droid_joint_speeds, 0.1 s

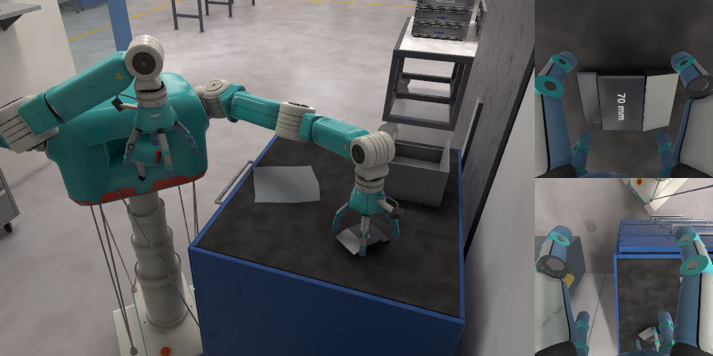R joints 115 19 -55 63 104 -115 -15, 418 24 219, 0 0 -100, 0 100 0, 126, tips 0 -73 123, 72 0 123, 0 72 123, -72 0 123. L joints 87 43 -50 27 -110 99 -41, 636 421 33, 6 2 -100, 76 -65 3, 122, tips 0 68 123, 68 0 123, 0 -67 123, -68 0 123. Torso joints 432. Camera 1213 -86 673, -76 34 -55, 41 91 0

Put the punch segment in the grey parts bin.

[0.01, -0.01, 0.00, -0.02, 0.00, 0.00, -0.01, 0.00, 0.000, 0.000, 0.000, 0.000, 0.000, 0.000, 0.000, 0.000, 0.000, 0.000, 0.000, 0.000, -0.07, 0.03, 0.01, 0.09, 0.02, -0.02, 0.04, 0.03, 0.000, 0.000, 0.000, 0.000, 0.000, 0.000, 0.000, 0.000, 0.000, 0.000, 0.000, 0.000, 0.000]
